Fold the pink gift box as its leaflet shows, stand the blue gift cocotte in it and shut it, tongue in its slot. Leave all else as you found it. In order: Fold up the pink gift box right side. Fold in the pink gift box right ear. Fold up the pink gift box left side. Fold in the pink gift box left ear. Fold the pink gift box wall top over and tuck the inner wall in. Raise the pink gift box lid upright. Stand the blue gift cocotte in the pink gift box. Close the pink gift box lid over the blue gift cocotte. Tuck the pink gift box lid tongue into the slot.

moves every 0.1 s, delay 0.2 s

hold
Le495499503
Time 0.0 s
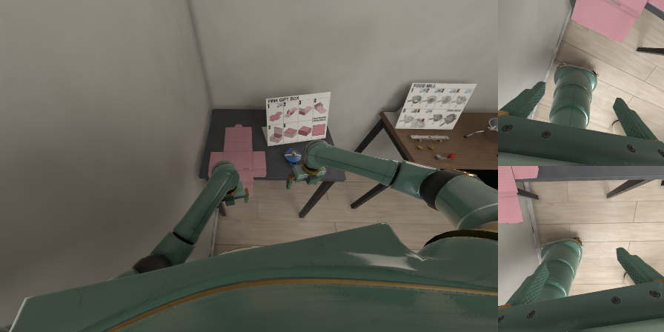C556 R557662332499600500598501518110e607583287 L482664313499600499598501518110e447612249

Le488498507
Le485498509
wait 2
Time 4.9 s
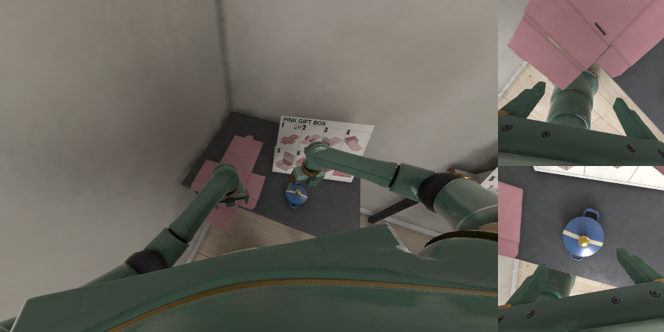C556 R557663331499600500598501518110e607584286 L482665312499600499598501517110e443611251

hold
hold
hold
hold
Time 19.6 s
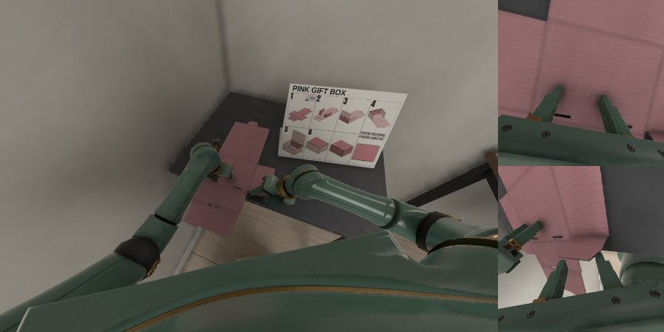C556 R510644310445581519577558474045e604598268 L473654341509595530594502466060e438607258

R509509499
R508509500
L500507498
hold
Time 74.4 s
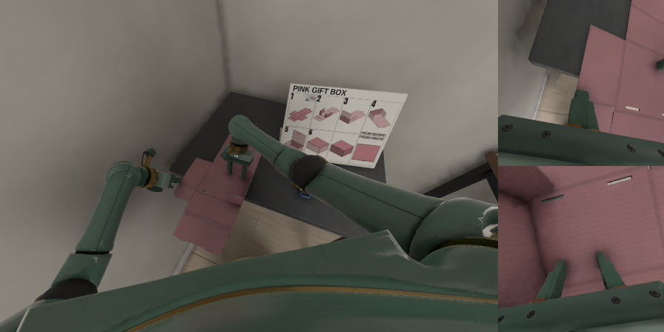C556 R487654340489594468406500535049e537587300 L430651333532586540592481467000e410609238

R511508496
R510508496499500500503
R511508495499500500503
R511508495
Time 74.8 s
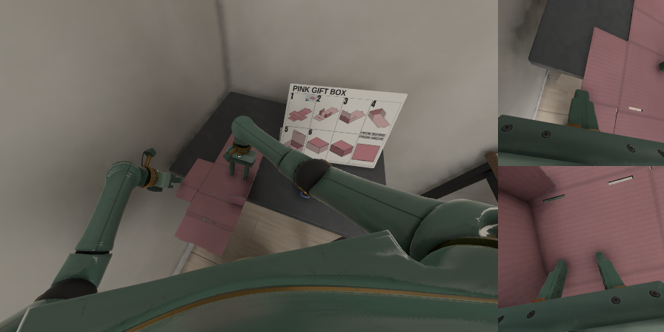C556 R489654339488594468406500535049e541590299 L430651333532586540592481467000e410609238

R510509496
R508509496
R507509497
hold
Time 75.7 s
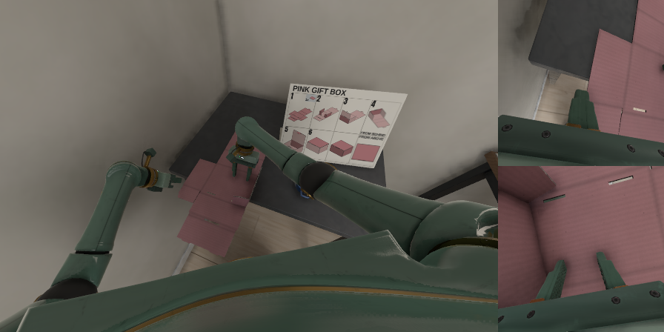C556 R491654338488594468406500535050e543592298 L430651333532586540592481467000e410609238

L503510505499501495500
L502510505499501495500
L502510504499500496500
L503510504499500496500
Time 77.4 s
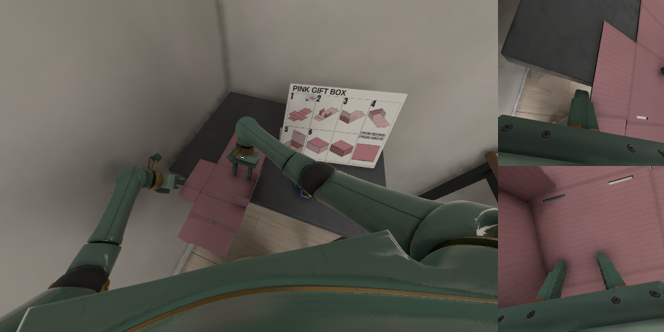C556 R492654338489594468406500535050e543592298 L434660335547581535587464467000e414609244

L502492500
L502492500
L502493501
L503493501
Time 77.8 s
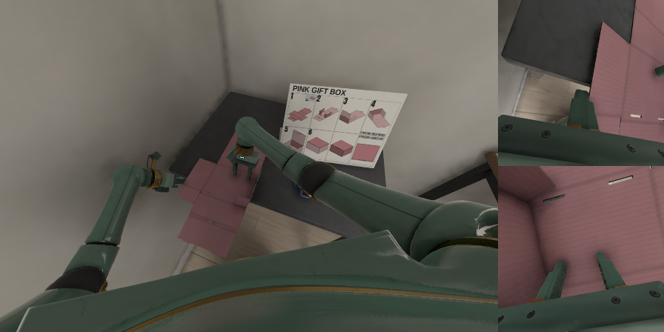C556 R492654338489594468406500535050e543592298 L434657335547581535587464467000e413609243

L503492501499500500500
L504490500e501500501
L505488500499500501500e501500501
L505489499498501500500e499499503
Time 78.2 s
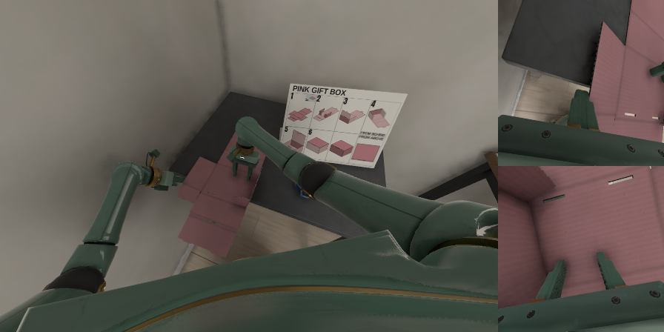C556 R492654338489594468406501535050e543592298 L435654335547581535587464468000e412608243

L505491499498501500500
L504493500498501500500
L504493500497501499500
L506493499497501499500
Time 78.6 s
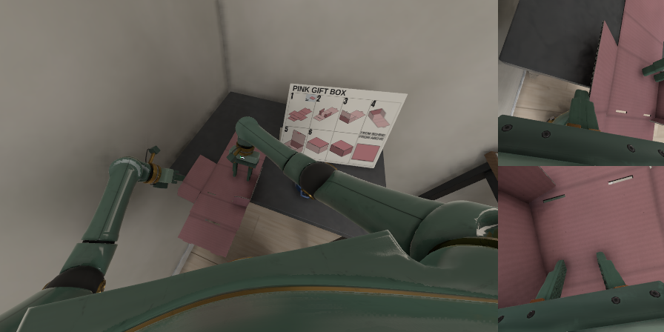C556 R492654338488594468406501535050e543592298 L437650334546583532587463468000e412608244

L507493498497502499500
L507493498496502499500
L507493499496502498500
L509494499496502498500
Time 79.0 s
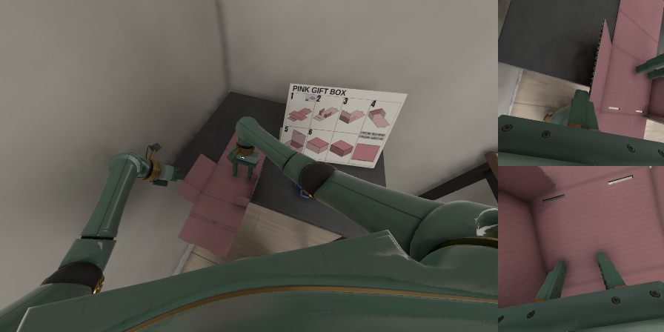C556 R492654338489594468406501535050e543592298 L438647333548583527586461468000e411607246

L510494498495502498500
L510494497494502498500
L510494498495502498500
L511495498495502497500
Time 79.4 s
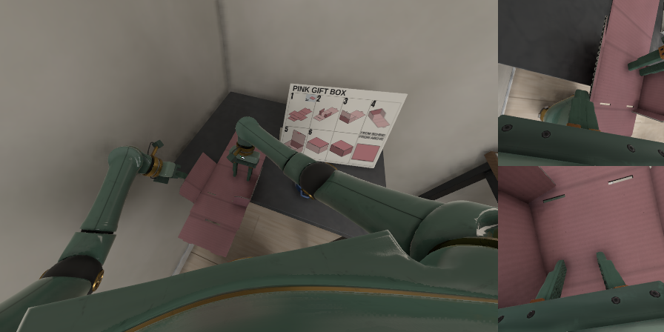C556 R492654338489594468406501535050e543592298 L441644332551584520585457469000e410605249

L511495497495502497500
L511496497494503497500
L511496497494503497500
L511497497495502497500
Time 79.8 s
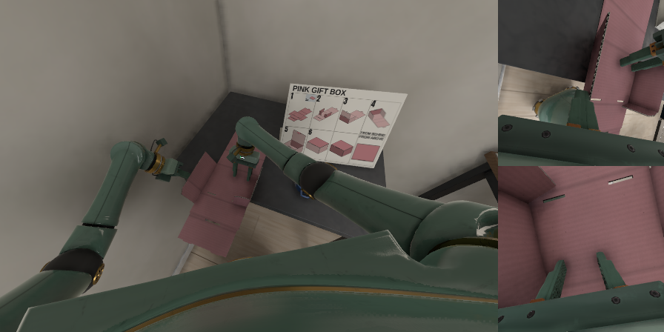C556 R492654338489594468406501535050e543592298 L445642331554583512582451470000e410604252

L510498498495502497500
L510498498495503498500
L511498498496503498500
L511499498497502499500
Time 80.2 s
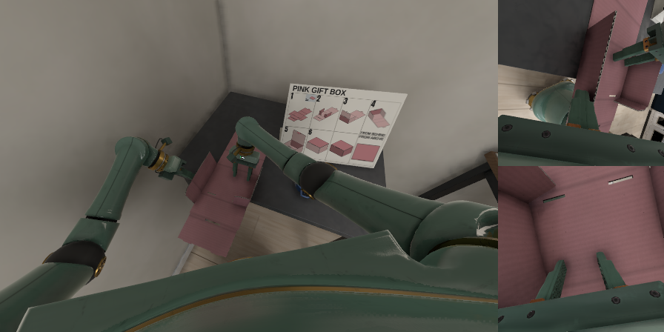C556 R492654338489594468406501535050e543592298 L449641329558582503579446471000e410602255

L510500498497501500500
L510500498498501500500
L511500498499501500500
L510501498
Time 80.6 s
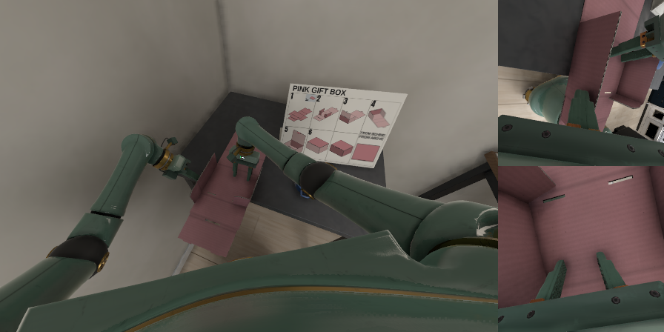C556 R492654338489594468406501535050e543592298 L453640328558581497578444471000e412601258

L509501498
L509501498e507504498
L508502498
L508503498
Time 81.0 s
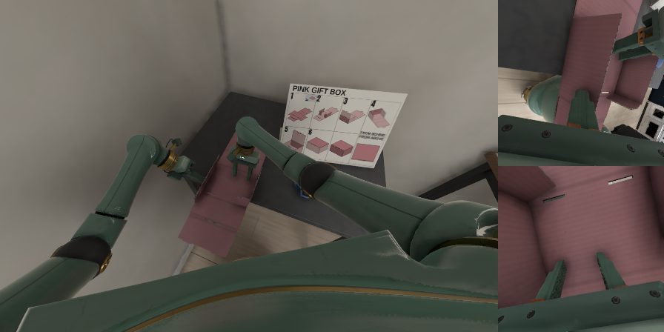C556 R492654338489594468406501535050e543592298 L457641327558582497578444471000e413602258

L507503497
L507503497
L507504498
L507505498
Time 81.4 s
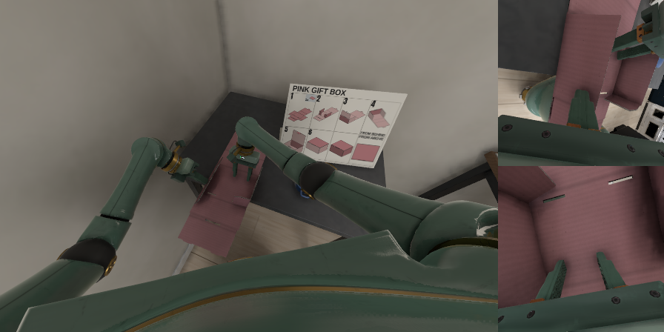C556 R492654338489594468406501535050e543592298 L460642326558582497577444471000e415604256

L506505498
L506505498
L506504499
L504503499
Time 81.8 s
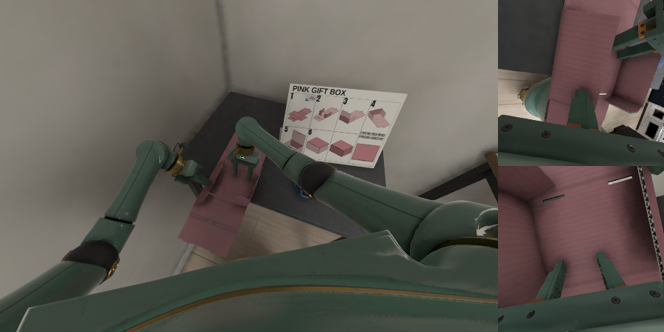C556 R492654338489594468406501535050e543592298 L463644325558581497577444471000e417605255

hold
hold
hold
hold
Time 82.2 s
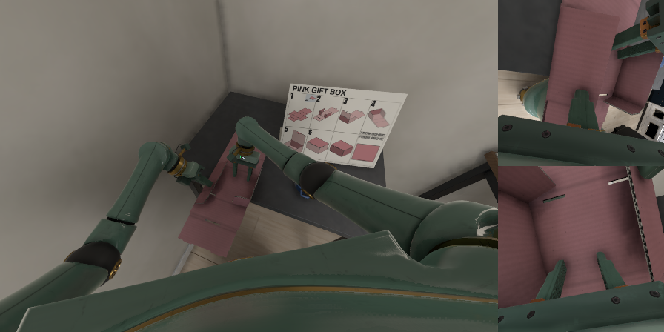C556 R492654338489594468406501535050e543592298 L463645325558582497578444471000e417605255

L503501499
L505503498
L506504498499501499500
L506505498
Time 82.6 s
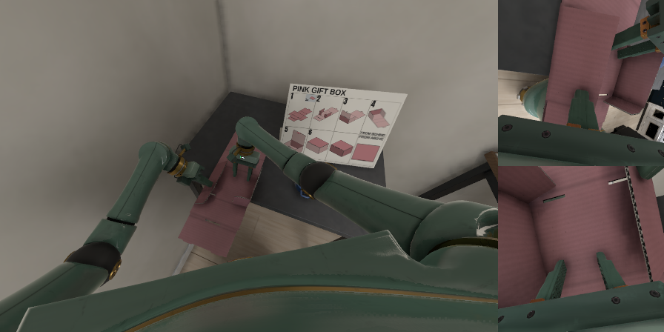C556 R492654338489594468406501535050e543592298 L464645324558582497578444471000e418605255

L506506498
L506507498
L506507498
L501500501500500500500
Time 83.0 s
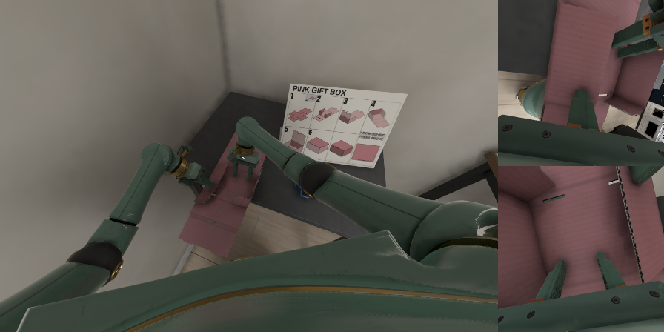C556 R492654338489594468406501535050e544592298 L465646324558581496577443471000e418606255

L501499500
hold
hold
hold
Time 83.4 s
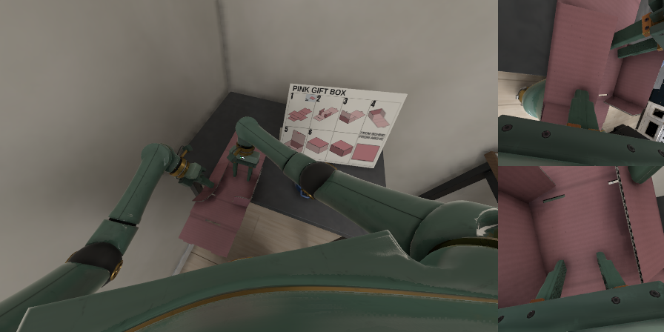C556 R492654338489594468406501535050e543592298 L465646324558581496577443470000e418606255

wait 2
L504504499
L506506498
L506506498499499500500
hold
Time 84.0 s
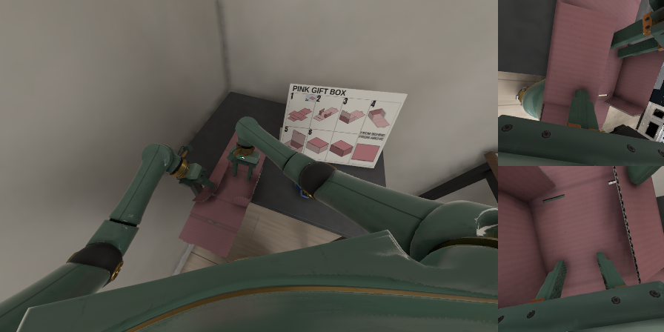C556 R492654338489594468406501535050e543592298 L465646324558581497577444470000e418606255

hold
hold
hold
hold
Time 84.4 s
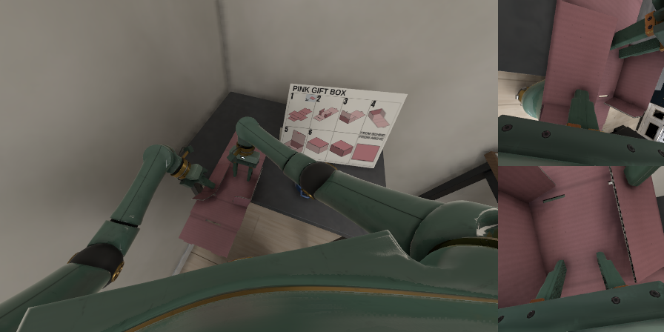C556 R492654338489594468406501534050e543592298 L466647324558581497578444471000e419606255

hold
hold
hold
hold
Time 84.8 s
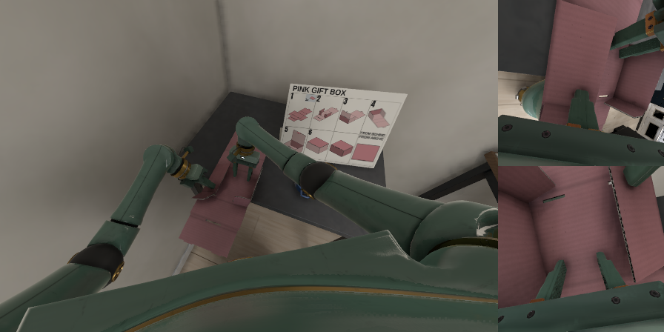C556 R492654338489594468406501534050e543592298 L466647324558581497578444471000e419606255

hold
hold
hold
L498497501
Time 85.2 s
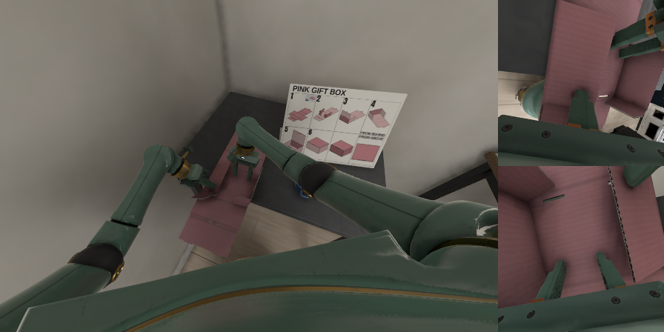C556 R492654338489594468406501534050e543592298 L466647324558581497578444471000e419606254

L493492503500501499500
L488489506
L484489507
L485492506500500501500
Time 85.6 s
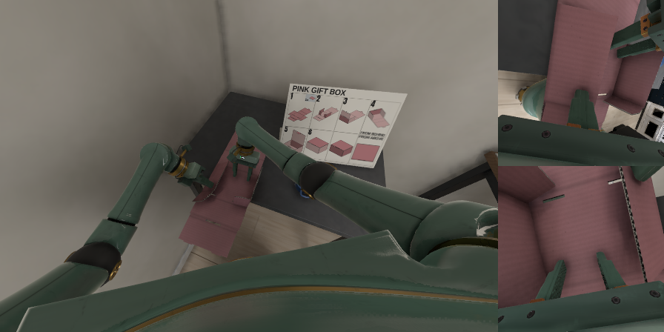C556 R492654338489594468406501534050e543592298 L464645324559581496577443470000e417605255

L488495505500500502500
L489496505501500502500
L489497505501500503500
L486498506501500504500
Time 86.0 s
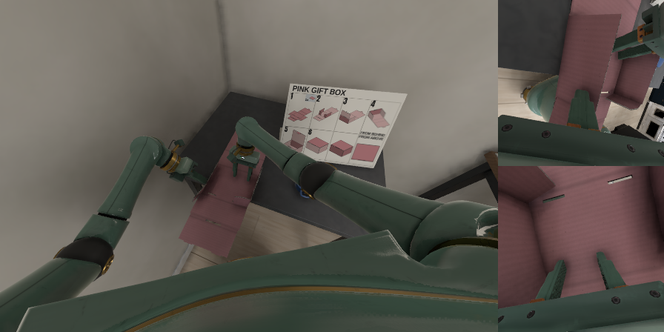C556 R492654338489594468406501535050e543592298 L458641327557582497578445470000e414603257

L483499508502500506500
L481502508503500507500
L481504507503500508500
L486506499502500507500e498502495
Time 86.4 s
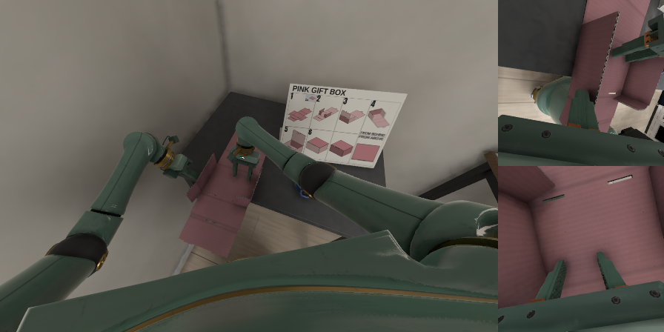C556 R492654338489594468406501535050e543592298 L451640329551586499581451469000e411601259

L491508491501500506500
L492508486501500506500
L492507486501500506500
L492508485500501505500
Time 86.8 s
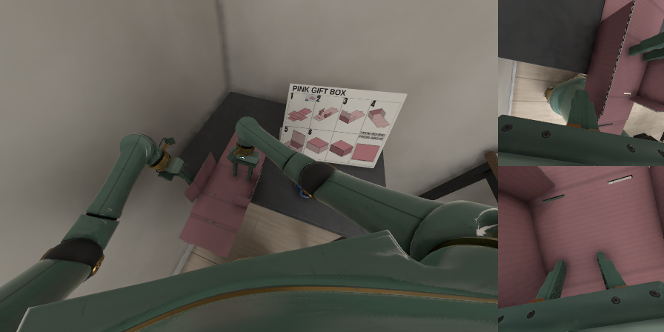C556 R492654338489594468406501535050e543592298 L445643327542591501586460467000e409601256

L493509485500501505500
L492509486501500505500
L493508487501500505500
L495505492
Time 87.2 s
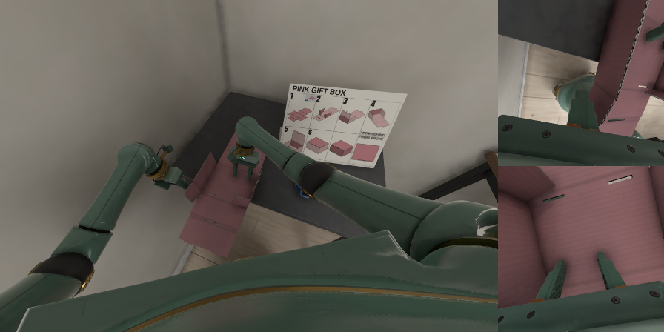C556 R492654338489594468406501535050e543592298 L442647321535594502589468466000e406603250

hold
hold
hold
hold
hold
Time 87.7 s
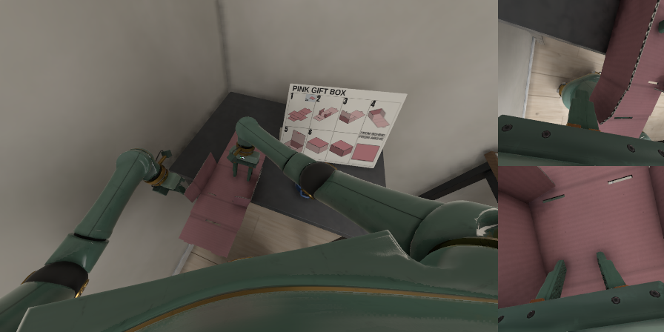C556 R492654338489594468406501535050e543592298 L440648318531595503590471466000e405604246

L501500502
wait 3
L501501500
L503501499500500501500
L505502498
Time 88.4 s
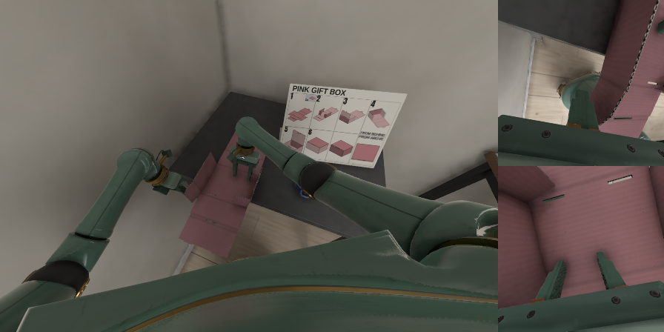C556 R492654338489594468406501535050e543592298 L440648318531595503590471466000e405604246

L505502498500500501500
L505502498
L505501498500499501500
L505501498
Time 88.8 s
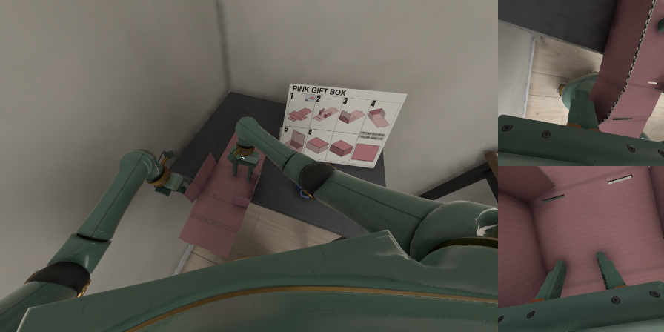C556 R492654338489594468406501535050e543592298 L442649317530595503590473466000e405604246

L505502499500500501500
L504502499500500501500
L504501499501499501500
L504501498
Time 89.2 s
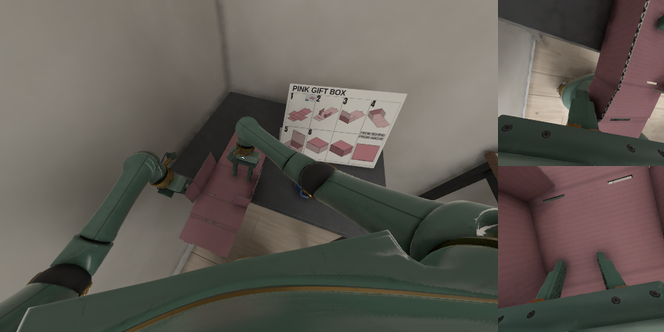C556 R492654338489594468406501535050e543592298 L444650316529596504591474467000e406605245

L505501497500500501500
L504501496
L504501496
L503501496
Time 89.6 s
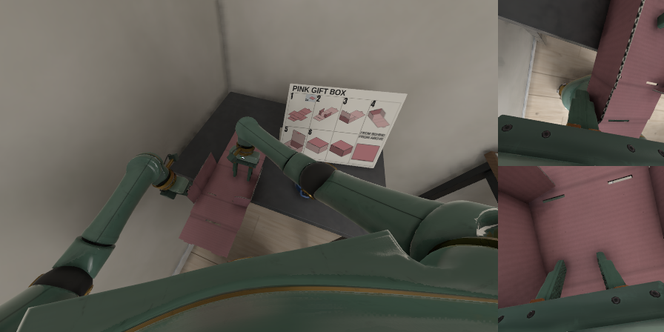C556 R492654338489594468406501535050e543592298 L446650315528596505591475467000e407606244

L504501496
L504501496499500500516
L504501496e504503496
L504500498500500500512
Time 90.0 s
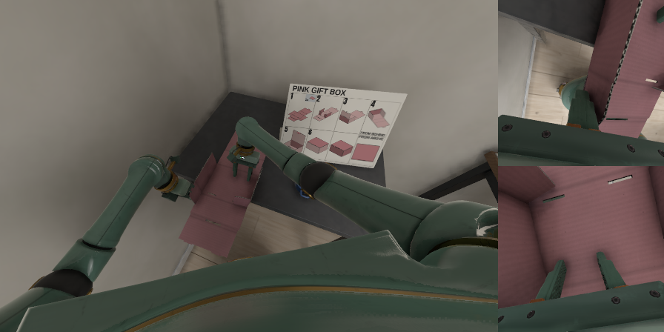C556 R492654338489594468406501535050e543592298 L447650313527596505591476467000e407606243

L505500500
L506499502500500501510
L505499504501500502500
L505499505
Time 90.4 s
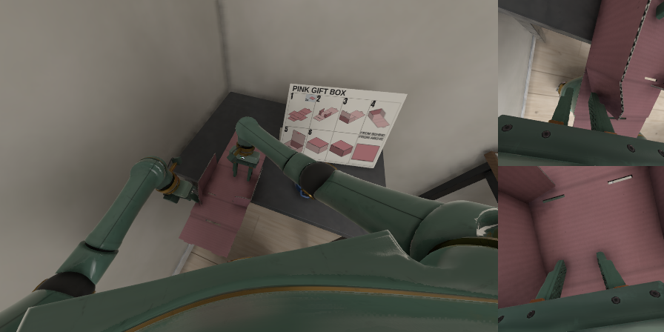C556 R492654338489594468406501535050e543592298 L449651312527596505592476468026e408607242

L504499505500500501505
L503499505500500502500
L503499506501500502500
L503500506501500502500
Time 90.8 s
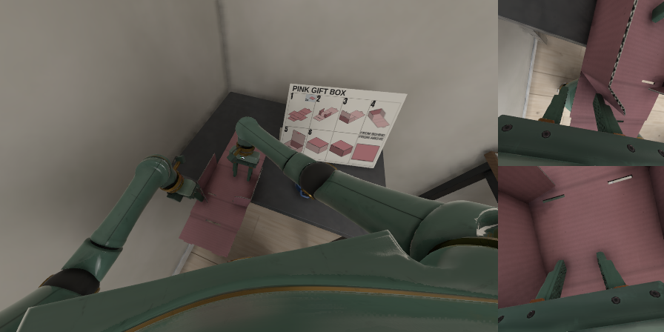C556 R492654338489594468406501535050e543592298 L451650314524597505592479467041e410607245

L503500506501500502500
L503499506501500502500
L502499506501500503500
L502499506501500503503
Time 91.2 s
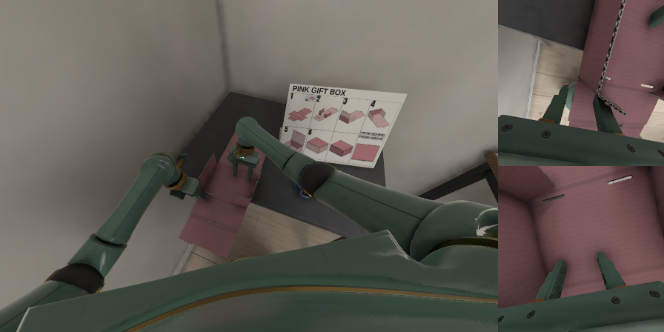C556 R492654338489594468406501535050e543592298 L452650315521597506592482467041e411607246

L502499506501500502500
L503499505500500502500
L503499505500500503500
L503499506499500504497
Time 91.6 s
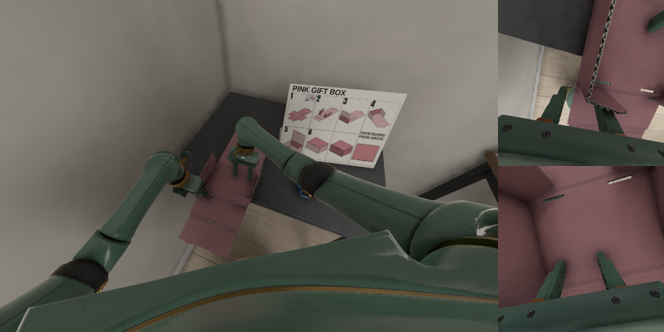C556 R492654338489594468406501535050e543592298 L453649318518598508593486466044e413607248

L503499506499500504500
L503499505499500503500
L502499505498500503493
L503499505498500504500
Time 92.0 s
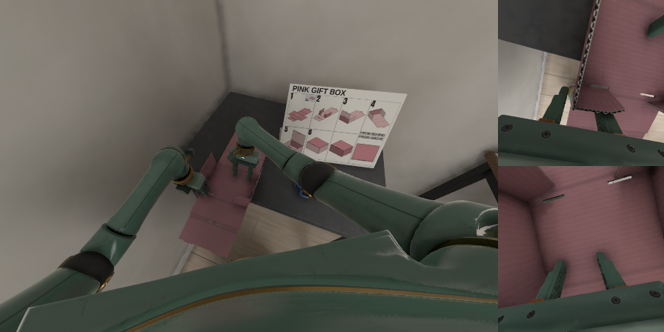C556 R492654338489594468406501535050e543592298 L454649319513599507594490466041e415606252

L503499505498500504500
L503499506498500504493
L503500506498500504500
L503500505498500504500
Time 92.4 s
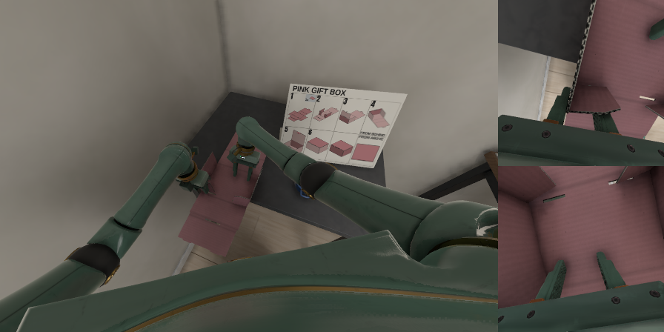C556 R492654338488594468406500535050e543592298 L455648321507600504594495466034e417605256

L502500505498500504493
L501500506499500503500
L502499506499500502493
L502500507
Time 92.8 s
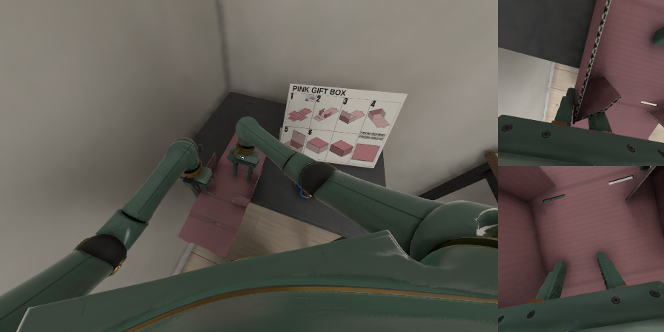C556 R492654338489594468406501535050e543592298 L455649323500600501594500466021e420604260

L503500507
L502500505
hold
hold
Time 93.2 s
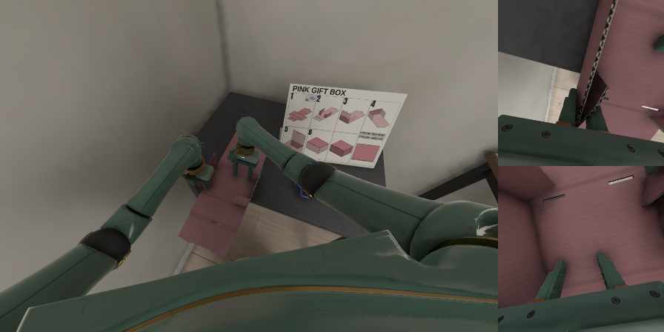C556 R492654338489594468406501535050e543592298 L455649326498600500594502466015e422602263

hold
L503499496501500497511
L504498492502500496522
L501499490502500495500
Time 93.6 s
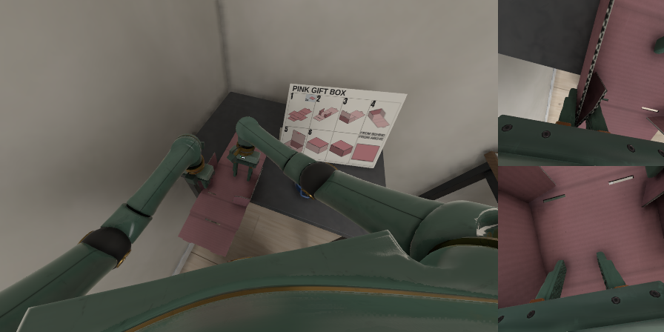C556 R492654338489594468406501535050e543592298 L455649326498600500594502466015e422602263

L498501490502500493508
L496502490504499491500
L495502490505499490500
L494502489503500491500
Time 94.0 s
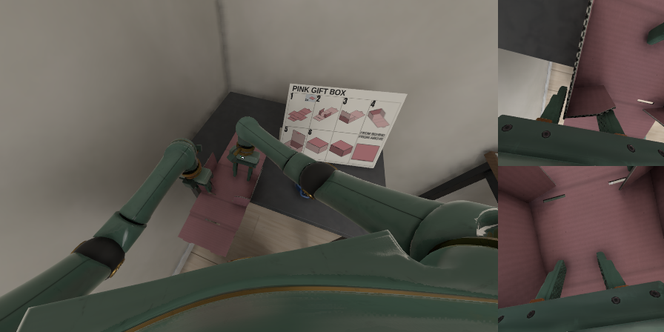C556 R492654338489594468406501535050e543592298 L456648322506600503594496466045e418605257

L493502488500500492495
L493501488499500494500
L495499489499500495500
L497499494
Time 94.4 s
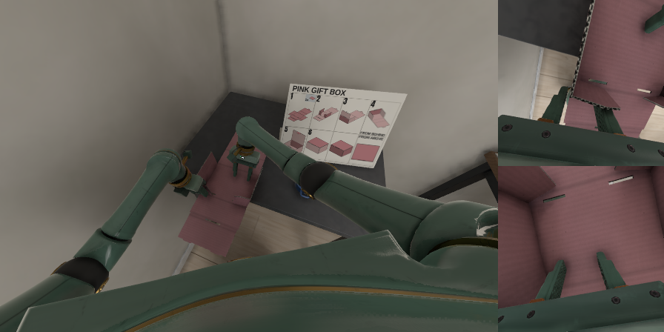C556 R492654338489594468406501535050e543592298 L453649317519598508593484467040e412607248

hold
hold
R503496498 L498500497501500500504
R504484499499499499500 L497499494503499500508
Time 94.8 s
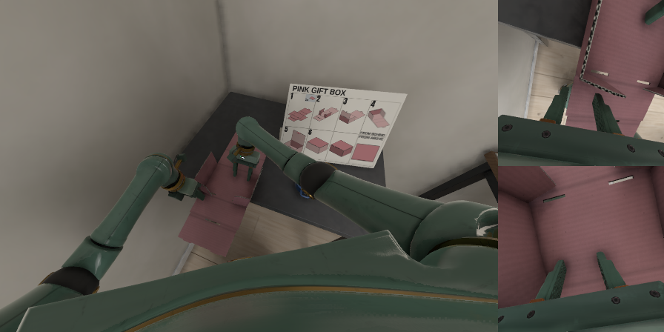C556 R492654338489594468406501535050e543592298 L452648314524597507592480467040e409607244

R503476501 L497498492505499499500
R503476501 L498499491505499499503
R503478500499499500500 L497500492505500500500
R502478500499499500497 L498499493505500500504e499503484
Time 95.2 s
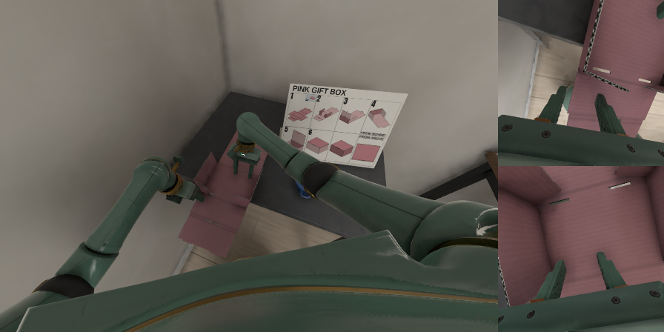C556 R493647338490594467406502535051e546592299 L451648311524596512592481467051e407607238

R503476500 L498499493504499499500
R505475499 L498498492504499499504
R506478498 L498498492505499500500
R507482497 L497499493505500500504
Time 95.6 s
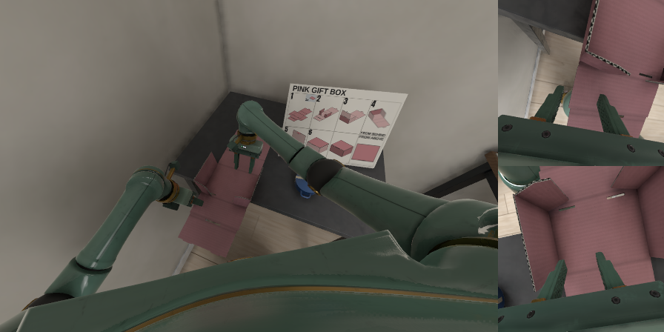C556 R494638338490594467406502534048e548590300 L450648308525595518592483466055e406608233

R512489496 L497500493505500500500
R517495495e524497504 L498499492505499500504
R520497492 L498499491505499499500
R521498491 L498498492504499499503
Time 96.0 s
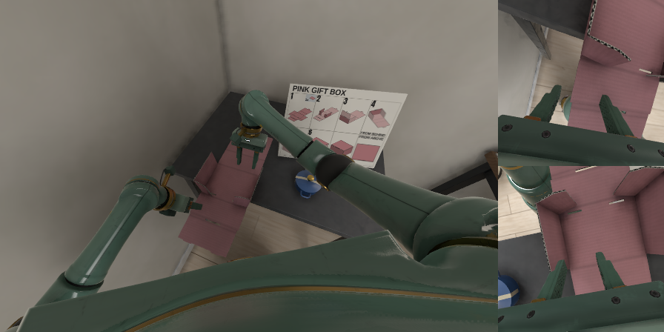C556 R498630337490594467406502534048e554589302 L448647305525594525593485465063e405608226

R517503493 L497498492504499500500
R512509495 L498498492504500500500
R508516497 L499499495503500500500
R505522497
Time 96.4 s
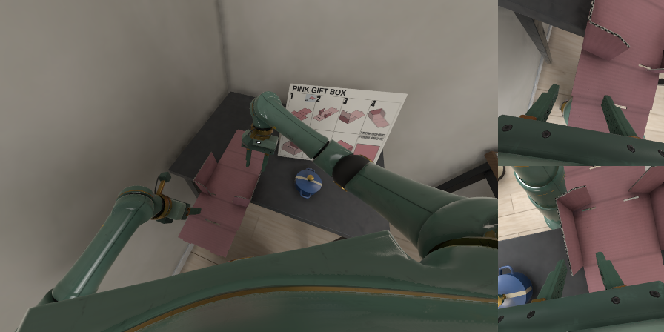C556 R506630334490594467406502534048e565590302 L447646301525591532593486466070e403608219

R503523498
R501522499
R500521500
R499521500
